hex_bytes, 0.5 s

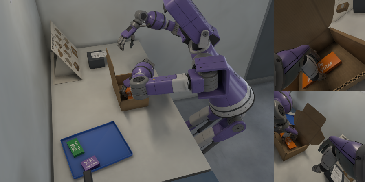R -68 859 1472, -13 98 -11, -74 -18 -65, 55, tips 15 12 125, 21 82 125, 4 82 125, -12 82 122. L -47 1040 1231, 0 100 0, 97 0 24, 44, tips 16 -15 125, 21 -74 126, 4 -74 125, -13 -72 121. Base. Camera 1063, 0 64 77, 100 0 0

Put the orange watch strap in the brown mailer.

8008008008008008006F3800800800800800800800800800800800800800800809800800800AC07E999285B80D6FE8427FD79C8167FD7BF805800800800
